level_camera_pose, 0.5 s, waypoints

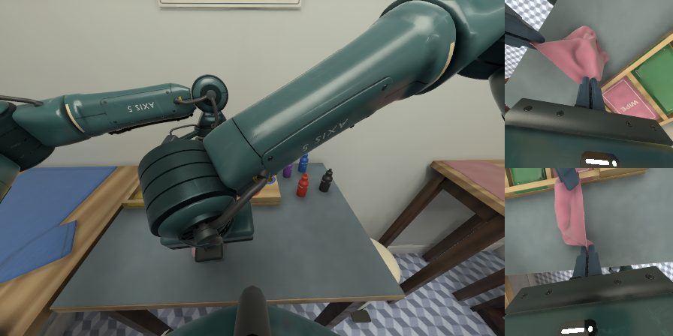R -60 289 169, -5 94 35, 99 0 13, 2. L -80 283 284, 0 98 -21, -56 17 81, 2. Base. Head 0 37. Camera 396, 0 60 80, 100 0 0
R485572292495594535599500513002 L480571321500598479444517581002 B500500500 E500500

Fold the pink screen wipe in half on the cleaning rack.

R492572295496594534599500512000 L487571324500598480445517582001
